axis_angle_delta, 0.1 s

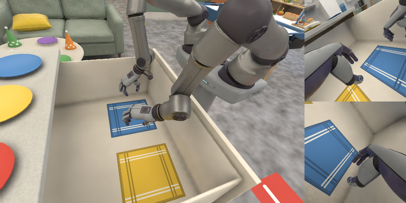R 411 -184 578, -21 -17 -96, 98 -9 -20, 52, tips 17 17 137, 26 85 138, 5 86 138, -15 86 134. L 492 89 642, 4 -25 -97, -76 62 -19, 52, tips 17 -17 137, 26 -85 138, 6 -86 138, -15 -86 134. Camera 686 489 1186, -40 -61 -68, -88 45 11

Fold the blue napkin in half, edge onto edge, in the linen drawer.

right position: 1.0 -0.5 -2.6; rotation: 0.49 -0.75 -0.45 8.9; gripper: 5.2; thumb: 0.0 0.0 0.0; index: 0.0 0.0 0.0; middle: 0.0 -0.1 0.0; ring: 0.0 0.0 0.0
left position: -0.2 -2.9 -4.2; rotation: 0.43 0.36 0.83 9.1; gripper: 5.2; thumb: 0.0 0.0 0.0; index: 0.0 -0.1 0.0; middle: 0.0 0.0 0.0; ring: 0.0 0.0 0.0
